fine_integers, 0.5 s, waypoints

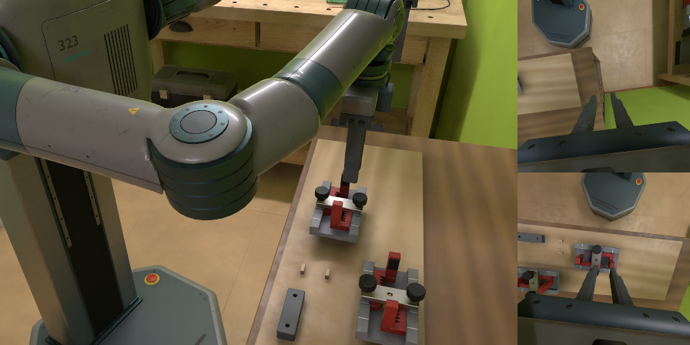R 549 132 122, 0 0 -100, -25 97 0, 28. L 490 501 187, 0 0 -100, -29 96 0, 33. Base. Camera 767 -527 608, -42 69 -59, 85 52 -1
54944,13236,12223,3891,-31156,-18,2843,49049,50093,18658,4635,-31033,57,3272,0,0,0

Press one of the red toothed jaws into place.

53402,14673,9747,4092,-31122,1,2843,49064,50067,18661,4634,-31033,58,3272,7,18,1
